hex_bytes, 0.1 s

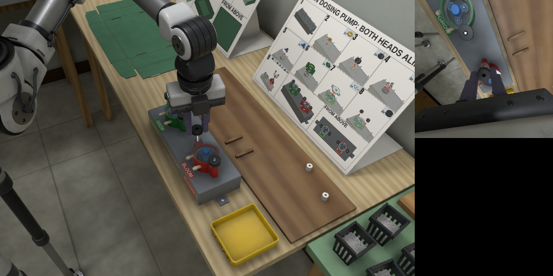R -22 574 564, 0 100 0, 96 0 27, 26. Base. Camera 706, 0 73 68, 100 0 0

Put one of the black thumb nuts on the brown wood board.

7D08687D88008008E5DB1800800800
